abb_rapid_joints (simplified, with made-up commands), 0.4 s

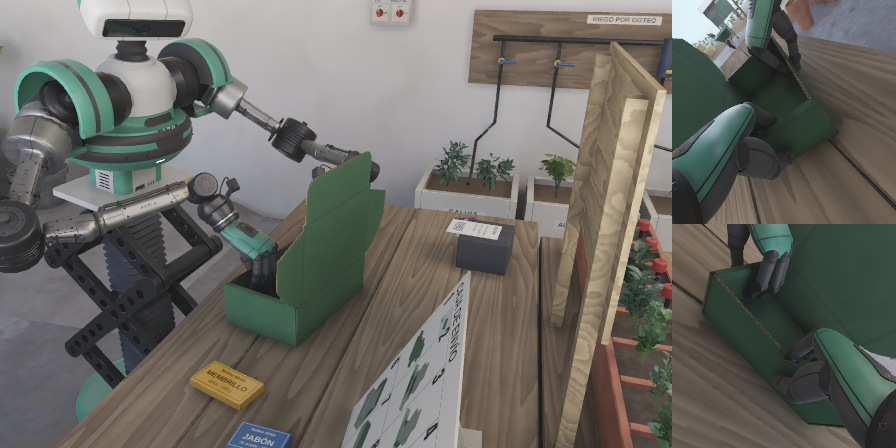R joints 42 55 -56 129 27 -74 55, 444 -135 824, 1 0 -100, 98 17 1, 0, tips 16 39 124, 21 52 126, 7 49 124, -11 45 121, -28 48 110. L joints 59 22 -53 74 85 -74 -60, 528 6 818, 0 -8 -100, 9 99 -8, 4, tips 16 -43 122, 21 -61 124, 4 -62 123, -12 -63 120, -27 -65 109. Torso joints 230. Base. Camera 1022 -994 1406, -39 82 -41, 90 43 0
T_ROB_R: MoveAbsJ [41.5,54.9,-55.6,128.7,27.2,-73.5,55.2], v10, fine, tool0;
T_ROB_R: g_MoveTo 0.0;
T_ROB_R: Set_thumb [15.9,38.6,124.0];
T_ROB_R: Set_index [20.6,51.7,125.5];
T_ROB_R: Set_middle [7.3,48.5,124.5];
T_ROB_R: Set_ring [-11.5,44.8,121.0];
T_ROB_R: Set_little [-28.0,48.4,109.5];
T_ROB_L: MoveAbsJ [59.0,21.7,-52.6,74.1,85.1,-74.0,-60.4], v10, fine, tool0;
T_ROB_L: g_MoveTo 3.9;
T_ROB_L: Set_thumb [15.7,-43.0,121.6];
T_ROB_L: Set_index [20.5,-61.5,124.0];
T_ROB_L: Set_middle [4.4,-62.4,123.0];
T_ROB_L: Set_ring [-12.4,-63.3,119.8];
T_ROB_L: Set_little [-27.3,-64.8,109.3];
Set_torso [230.0];
Set_base [0.0,0.0,0.0];

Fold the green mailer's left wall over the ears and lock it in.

T_ROB_R: MoveAbsJ [41.5,54.5,-55.9,128.1,27.4,-73.2,55.0], v10, fine, tool0;
T_ROB_R: Set_thumb [17.9,73.6,106.0];
T_ROB_R: Set_index [19.0,29.3,113.8];
T_ROB_R: Set_middle [5.3,37.5,118.5];
T_ROB_R: Set_ring [-11.3,43.7,120.4];
T_ROB_R: Set_little [-27.9,48.4,109.5];
T_ROB_L: MoveAbsJ [58.8,21.0,-52.1,72.7,86.2,-74.0,-61.4], v20, fine, tool0;
T_ROB_L: g_MoveTo 0.0;
T_ROB_L: Set_thumb [18.7,-61.1,113.8];
T_ROB_L: Set_index [20.7,-52.6,121.1];
T_ROB_L: Set_middle [4.2,-57.3,121.5];
T_ROB_L: Set_ring [-12.2,-61.1,119.1];
T_ROB_L: Set_little [-27.3,-63.0,109.2];
